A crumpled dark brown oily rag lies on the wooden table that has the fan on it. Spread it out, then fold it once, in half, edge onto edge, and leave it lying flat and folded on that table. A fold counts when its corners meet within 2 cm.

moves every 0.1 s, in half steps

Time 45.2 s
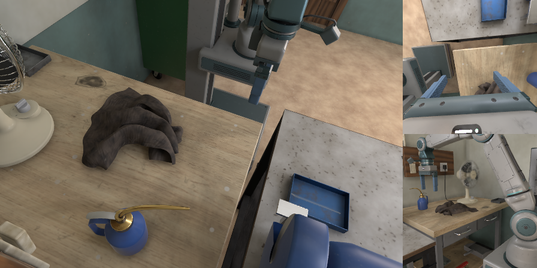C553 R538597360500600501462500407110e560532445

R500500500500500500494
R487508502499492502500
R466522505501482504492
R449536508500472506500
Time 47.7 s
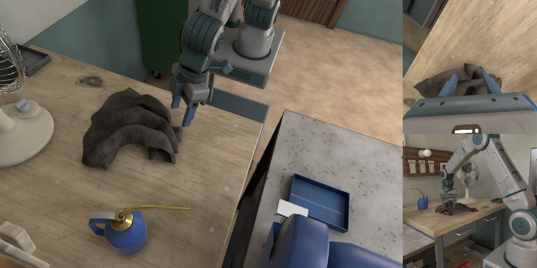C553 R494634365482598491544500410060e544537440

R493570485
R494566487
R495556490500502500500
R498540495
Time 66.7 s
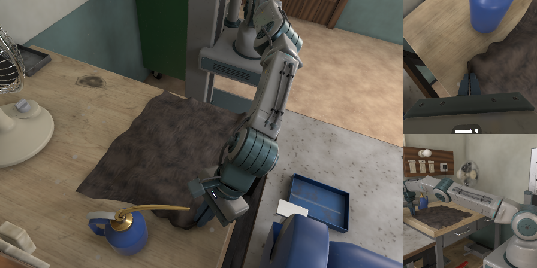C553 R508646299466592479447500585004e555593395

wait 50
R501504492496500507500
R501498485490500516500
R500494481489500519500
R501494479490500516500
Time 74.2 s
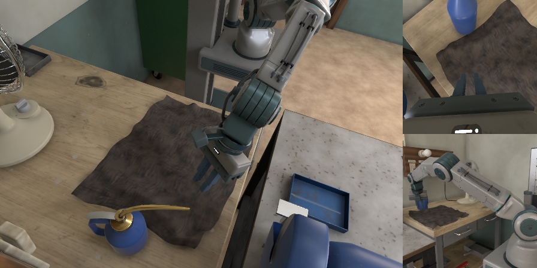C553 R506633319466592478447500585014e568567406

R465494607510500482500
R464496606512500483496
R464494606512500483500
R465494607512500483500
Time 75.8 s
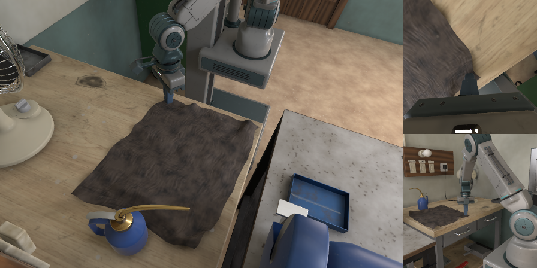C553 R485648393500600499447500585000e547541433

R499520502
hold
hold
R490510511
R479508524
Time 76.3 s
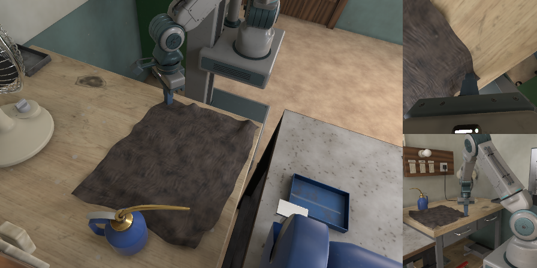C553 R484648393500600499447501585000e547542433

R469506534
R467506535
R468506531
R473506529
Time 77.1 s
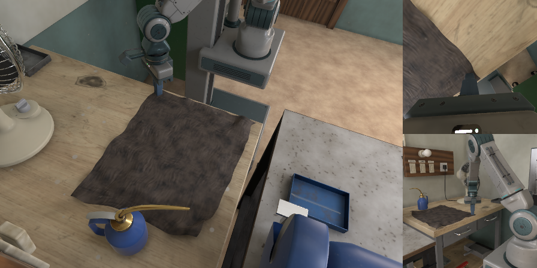C553 R476648402500600499447501585000e542541435

R499478502
R501450498502500501510
R507428481499500502506
R512430460496502505500
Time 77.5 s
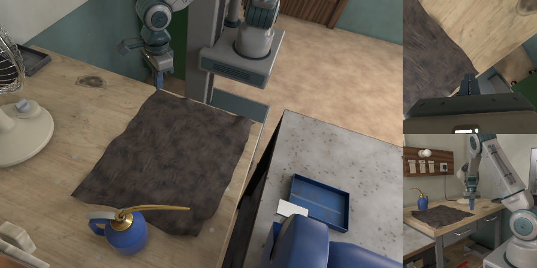C553 R477637400499600499447500585002e545539438

R523454432495500509507
R532478407494500513511
R536496396491500514500
R536498396491500514505
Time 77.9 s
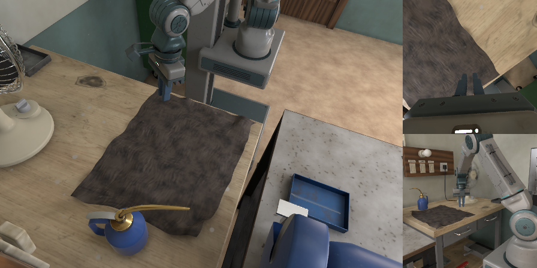C553 R483633381490599494447500585018e551539435

R535496398491500514500
R536498394491500514505
R536498396488500515500
R536498396488500515505
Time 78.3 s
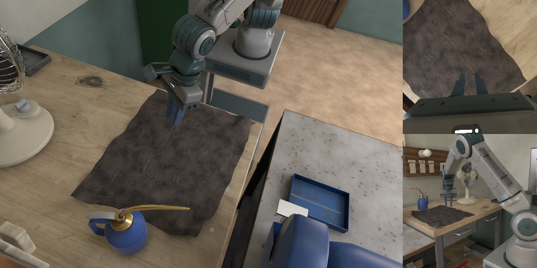C553 R490632359480597488447500585028e558544427

R536496396491500514500
R535498398491500514506
R535498398491500514500
R535498398491500514505
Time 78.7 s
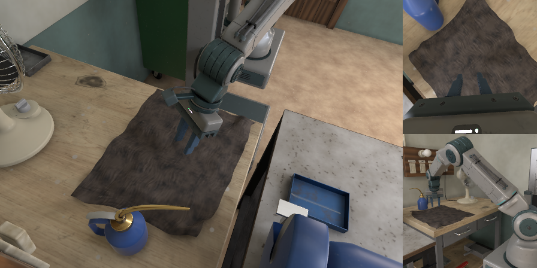C553 R497631338471594482447500585039e564551418

R536498396491500514500
R536498396488500515505
R535496398488498515500
R535498400491498514505
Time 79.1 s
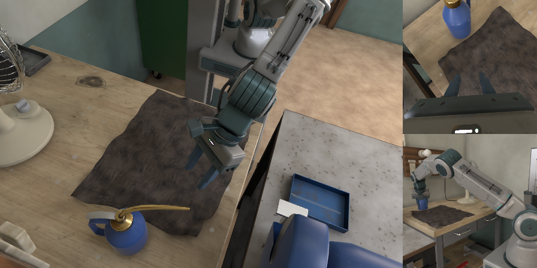C553 R505631317461589476447500585049e569563409

R533498404491500514500
R531498411492500512500
R522498436493500508500
R512498460496500505500
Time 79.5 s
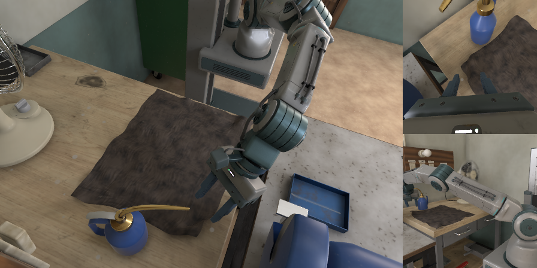C553 R510631301455585472447500585049e568578400

R504498482497500503500
R502500494
hold
hold
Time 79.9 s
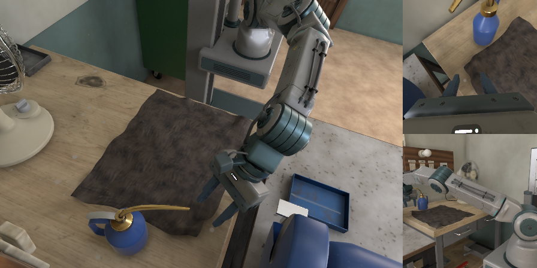C553 R511631299454584471447500585049e567580399

R493528489501500498503
R486554478
R474566472503500499500
R471556475501500498500
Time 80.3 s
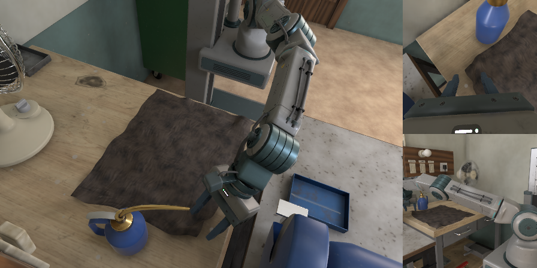C553 R507640295454585472447500585052e562589396

R477544486
R489536494500500500487
R497516501
R493506508500500500485
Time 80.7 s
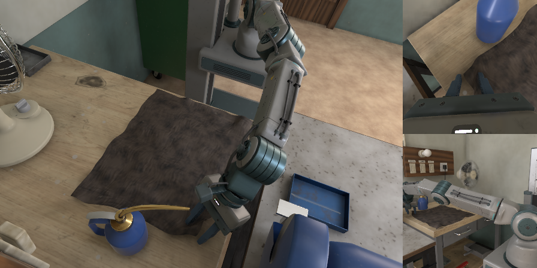C553 R505646294454585472447500585028e558596394

R492504512
R494504513500498500490
R494504513500500500490
R494504513501500498492
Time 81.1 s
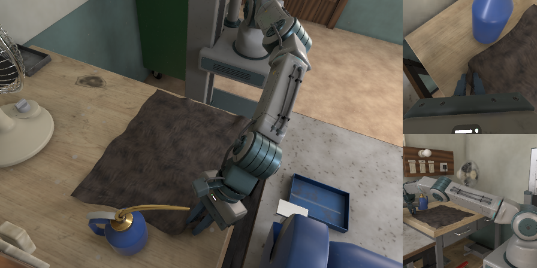C553 R503646296455585472447500585007e560591395

R491504514501500498492
R492504512500500500495
R495504509
hold
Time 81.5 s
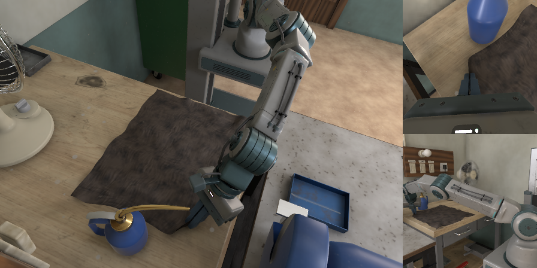C553 R502646298455585471447501585002e562588396

hold
hold
R495492526494504494500
R494482553485506488500
R493468576480508485500
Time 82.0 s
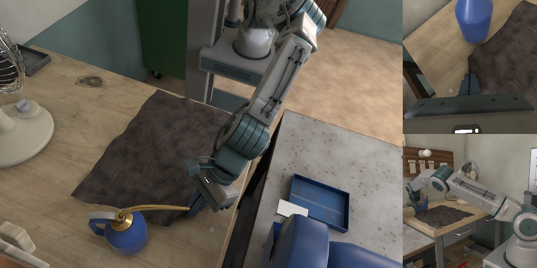C553 R501644305459585466449510586002e565579400

R497466583478508484500
R496466585477512481500
R500466587479514482500
R501470583483522481500
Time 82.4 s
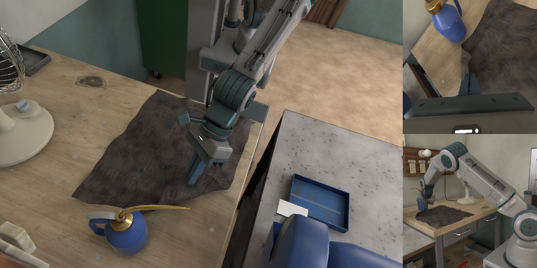C553 R501637322466583456459529587002e566557414

R506472580490530480500
R511476580493534478500
R514478583495532479500e527456550
R519482587494530481500
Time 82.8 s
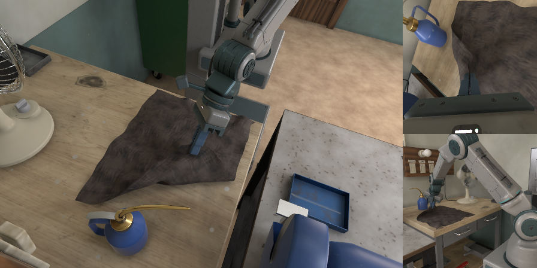C553 R503632339468585458485539591002e570545425

R523486588496530482500
R524490591498530482500
R523492593498530480500
R522494594501526484500
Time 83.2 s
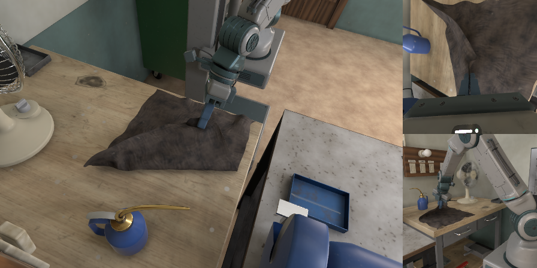C553 R508630358471588462510542590002e574537438

R519496593505524487500
R519498593506524487500
R519498593507524486500
R521500594507524486500
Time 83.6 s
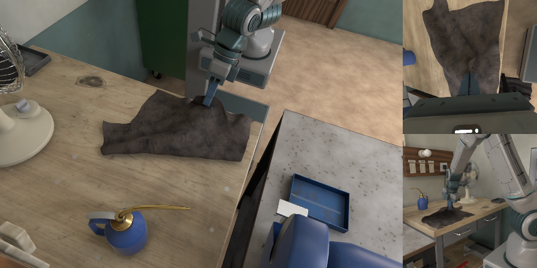C553 R512630378475592470529537589002e577531450

R523502593506524487500
R528502592506524487500
R531504587506524487500
R537506566505528487500
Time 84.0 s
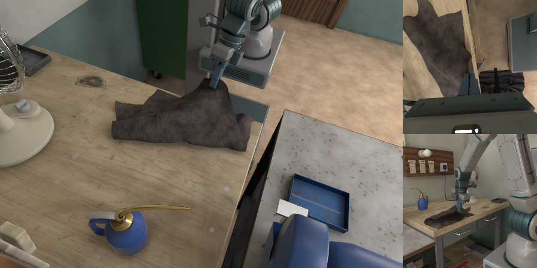C553 R518631396479595478547530583002e578526464

R544508538504532489500
R553508499503536491500
R561512464503536491500
R561516439501534492500
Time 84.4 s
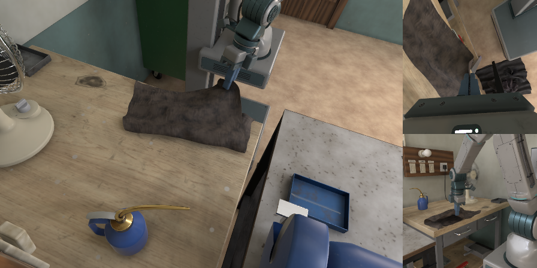C553 R530633394481597485568524569002e588529462

R557518433501532492500
R551516439500526494500
R541514449500520494500
R525508471499512496500
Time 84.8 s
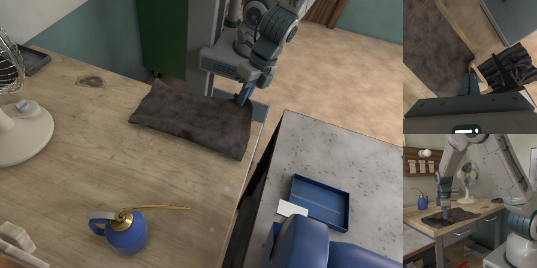C553 R539636382482598489580521556002e598536450

hold
hold
hold
hold
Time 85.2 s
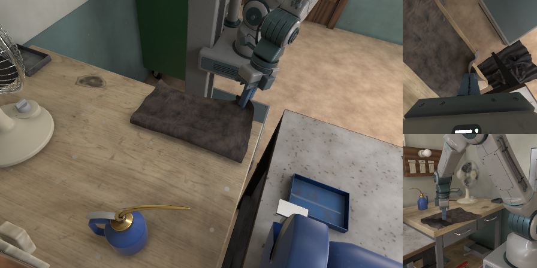C553 R539636382483598489581521555002e599537449

hold
hold
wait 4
R484488486503500497500
R467478474504500493500
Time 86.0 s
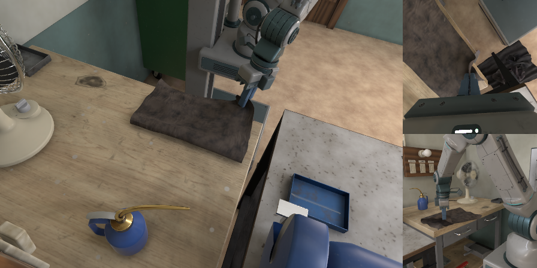C553 R538635381483598489581520555002e598537448

R454472463506500489500
R452470460506500489500
R452472456508500490500
R452474456508500490500
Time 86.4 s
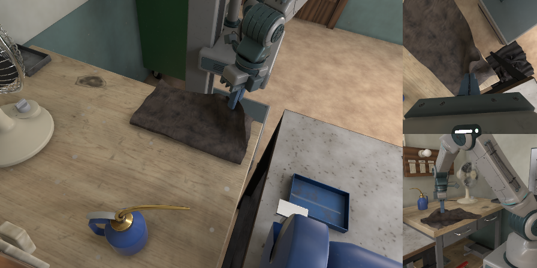C553 R529629373490599494582511556002e590540437

R452478454505500491500
R455482453503500492500
R457486452502500494500
R457488452502500494500
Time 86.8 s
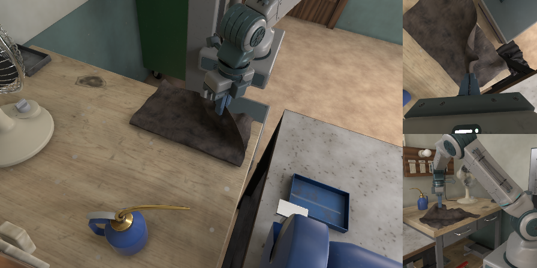C553 R519625363496600498582505556002e582546426

R460490450502500494500
R460492450502500494500
R464494456501500496500
R472496465501500496500
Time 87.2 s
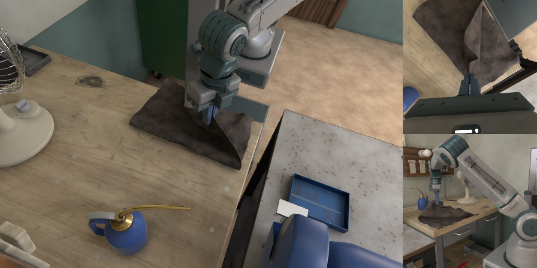C553 R511623353499600499582501557002e572553417

R484496480
hold
hold
hold
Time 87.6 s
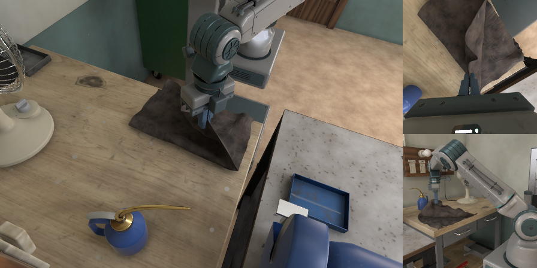C553 R509623351500600500582500557002e569556415

hold
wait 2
R518508517499502502500
R537514534499502504500
R551518547498502506500
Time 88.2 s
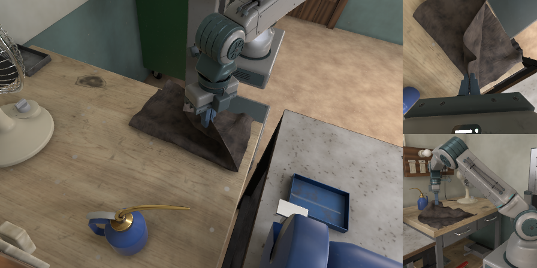C553 R512624354499600499583502556002e574553417

R552520552498504506500
R554526552496504505500
R555528549496504505500
R551532541
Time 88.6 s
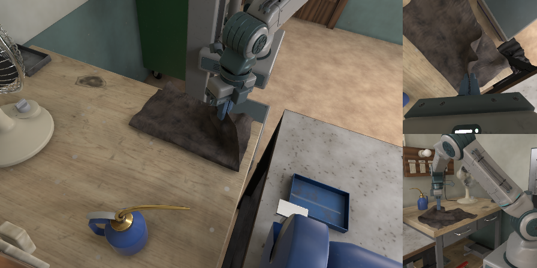C553 R523629364495600496584506554002e585546428

R546536531
R542540525
R540542520
R537538517
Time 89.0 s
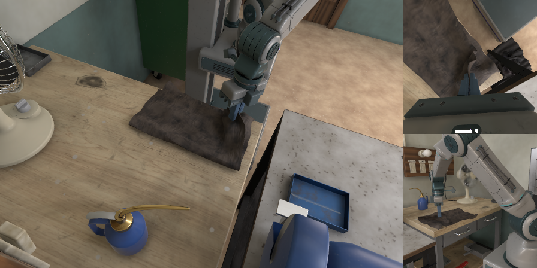C553 R532637370494600496584507553002e590544432

R531534513
R518520508
R507508504
R500500500500502500500
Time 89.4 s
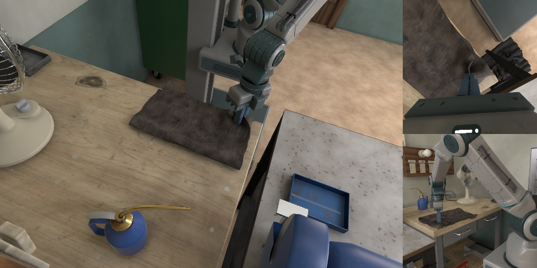C553 R537642372494600496584507553002e593544433

hold
hold
R500508500501504496500
R500516500504506495512
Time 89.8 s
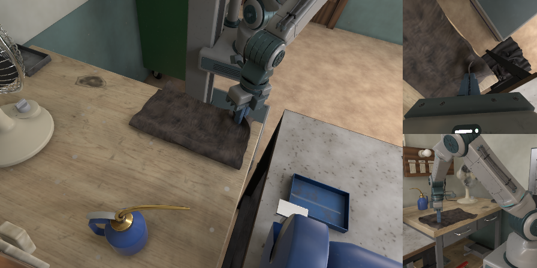C553 R537643372495600497585506552002e593545432

R500514500504506495500
R500506500501502498500
R500500500
hold
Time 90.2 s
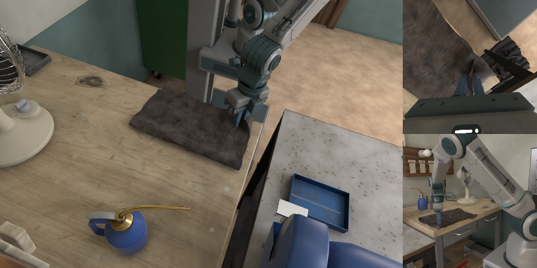C553 R537644372497600498587504550014e592546430

hold
R502498501
R512500508501500496500
R523504514504500493500
R530504517
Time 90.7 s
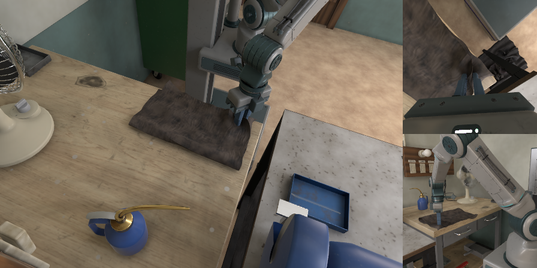C553 R539645373499600499587501550014e592545431

R532504517
R533504520
R528504518
R518502510
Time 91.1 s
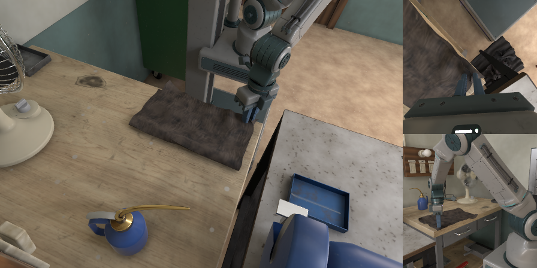C553 R545646377500600500587500550014e595543435

R507500504
hold
hold
R500472500500500500504
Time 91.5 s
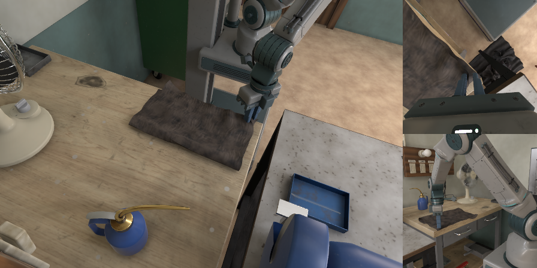C553 R546645378500600500587500550014e595543436

R500444500500498500509
R491440501500492500500
R479458499500482500504
R465478496500472500500
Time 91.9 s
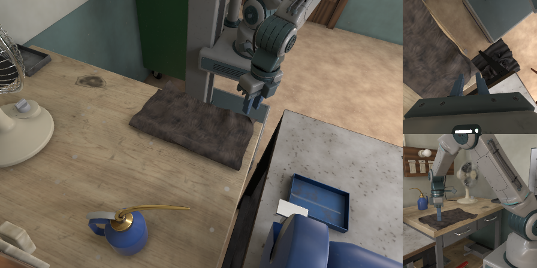C553 R544635377500600500582500557027e593539441

R457490496500464500505
R451498494500460500500
R449500493500460500505
R449498493500460500500
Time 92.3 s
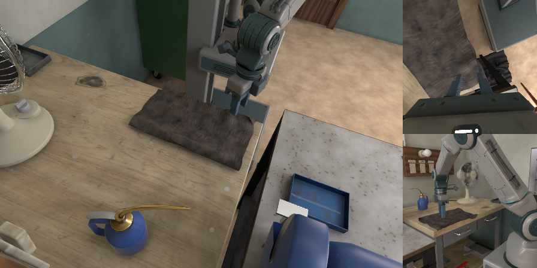C553 R534634376500600500563500578037e586539438

R449500495500460500505
R451500494500458500500
R449500493500460500505
R449498495500460500500
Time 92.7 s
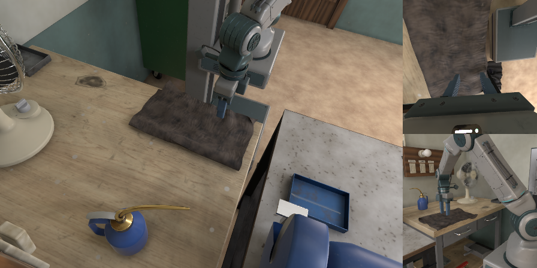C553 R523634375500600500538500593047e578539434

R449500495500460500505
R449500495499460502500
R449500493499460502504
R449498493500460500500
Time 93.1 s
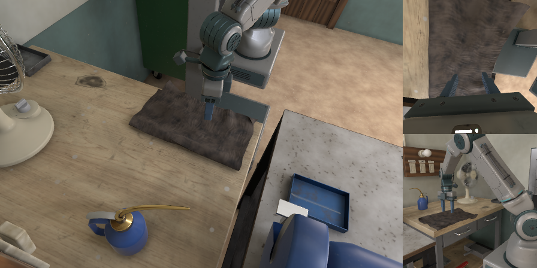C553 R513634374500600500509500600056e571540432

R451500496500460500505
R451500496500460500500
R451498496500460500504
R453500494500462500500
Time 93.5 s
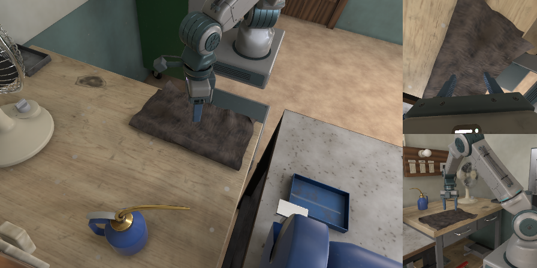C553 R502634373500600500481500598065e563542429

R460500495500468500500
R475500498500480500500
hold
hold
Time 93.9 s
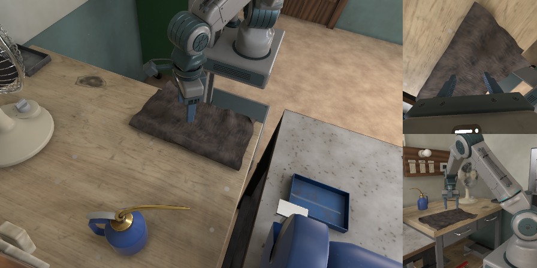C553 R498634372500600500469500595065e558544427

hold
hold
R500520500
R500544500
R500556500
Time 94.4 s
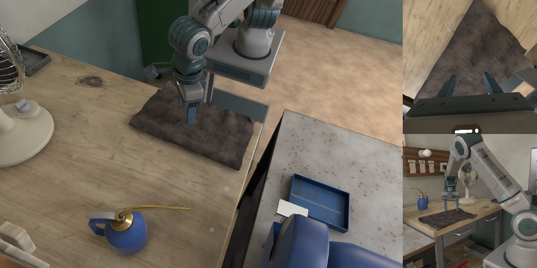C553 R498638372500600500469500595065e558545426

R500552500
R500540500
R499530497
R491516484
